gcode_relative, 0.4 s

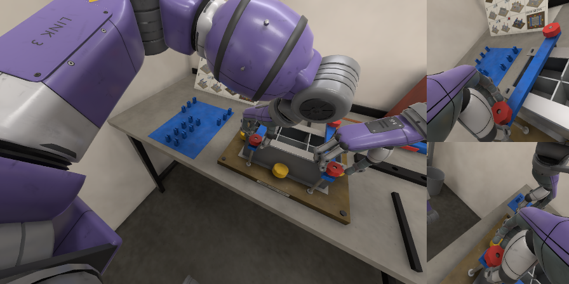R 489 -103 151, -1 0 -100, -25 97 0, 41, tips 15 19 125, 23 75 125, 6 75 125, -10 40 66. L 488 93 147, 1 1 -100, -53 -85 -1, 40, tips 14 -19 124, 24 -75 125, 7 -74 125, -10 -41 66. Base. Camera 172 42 437, 60 36 -71, 52 -85 0

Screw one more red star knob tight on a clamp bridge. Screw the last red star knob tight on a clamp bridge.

T1 G91 G1 X0.2 Y0.9 Z1.3 A0.5 B0.0 C19.8 S41.1
T2 G91 G1 X0.5 Y0.2 Z1.3 A-0.5 B-0.4 C19.7 S40.5
